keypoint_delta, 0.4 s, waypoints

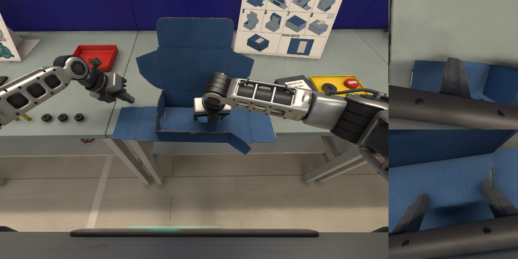R 53 488 369, -2 95 32, 100 0 7, 85. L -239 463 430, 41 87 27, 91 -42 -3, 0. Base. Head 0 57. Camera 505, 0 84 54, 100 0 0

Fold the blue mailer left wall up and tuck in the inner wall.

R501513497503501492494502495 L500529513505498500496502500 B500500500
